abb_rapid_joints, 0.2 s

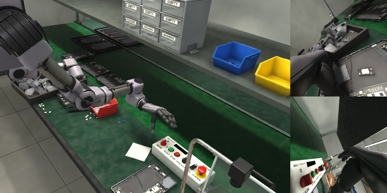R joints 28 -6 56 94 87 -117, 537 -362 912, -26 -72 -64, 49 -67 56, 96, tips 15 -12 123, 26 105 124, 5 106 125, -16 106 122, -40 102 103. L joints 8 10 77 153 89 -82, 418 357 774, 0 0 -100, 14 -99 0, 35, tips 15 -12 113, 24 -81 114, 5 -43 75, -11 -40 67, -27 -37 60. Torso joints 575. Base. Camera -143 -974 1644, 57 63 -53, 77 -64 6
T_ROB_R: MoveAbsJ [27.9,-6.2,56.2,94.5,87.2,-116.9], vmax, fine, tool0;
T_ROB_R: g_MoveTo 96.0;
T_ROB_R: Set_thumb [15.1,-12.0,123.1];
T_ROB_R: Set_index [25.9,105.5,124.4];
T_ROB_R: Set_middle [5.0,106.2,125.3];
T_ROB_R: Set_ring [-16.1,106.2,121.7];
T_ROB_R: Set_little [-39.7,102.1,103.2];
T_ROB_L: MoveAbsJ [7.5,10.1,76.8,153.2,88.9,-82.1], vmax, fine, tool0;
T_ROB_L: g_MoveTo 35.1;
T_ROB_L: Set_thumb [15.4,-11.9,112.9];
T_ROB_L: Set_index [23.9,-80.7,114.1];
T_ROB_L: Set_middle [5.0,-43.4,74.6];
T_ROB_L: Set_ring [-11.3,-39.8,66.6];
T_ROB_L: Set_little [-27.0,-37.4,59.9];
Set_torso [575.2];
Set_base [0.0,0.0,0.0];

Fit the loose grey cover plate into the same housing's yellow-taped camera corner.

T_ROB_R: Set_thumb [15.0,-11.9,123.1];
T_ROB_R: Set_index [25.9,105.4,124.4];
T_ROB_R: Set_ring [-16.1,106.2,121.8];
T_ROB_R: Set_little [-39.7,102.0,103.2];
T_ROB_L: MoveAbsJ [7.5,10.0,76.1,153.2,88.4,-81.8], vmax, fine, tool0;
T_ROB_L: g_MoveTo 35.3;
T_ROB_L: Set_thumb [15.4,-11.7,112.8];
T_ROB_L: Set_index [23.9,-80.8,114.3];
T_ROB_L: Set_middle [5.0,-43.3,74.5];
T_ROB_L: Set_ring [-11.2,-40.2,65.9];
T_ROB_L: Set_little [-27.0,-37.4,60.0];
Set_base [0.0,0.1,0.0];
